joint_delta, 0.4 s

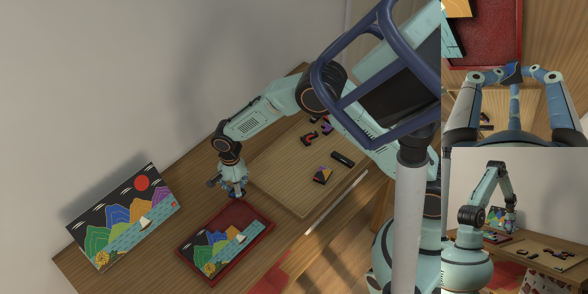R joints -23 37 93 -5 43 57, 484 209 70, 0 0 -100, 86 -52 0, 26, tips 0 -20 147, 18 10 146, -19 11 146. Torso joints 278. Base. Camera -226 748 1221, 56 -40 -73, -69 -71 -13

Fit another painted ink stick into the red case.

R414556403492548694485t500503498i497498498m502498499 B500500500
